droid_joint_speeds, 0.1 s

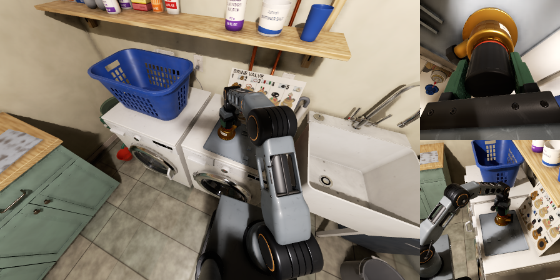R joints -28 49 70 0 62 161, 565 267 108, 0 0 -100, -73 69 0, 57. Torso joints 530. Base. Camera 9 190 698, 55 19 -81, 32 -95 0

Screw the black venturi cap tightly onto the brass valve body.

[0.00, 0.01, -0.01, 0.00, 0.00, 0.10, 0.24, 0.000, 0.000, 0.000, 0.00]
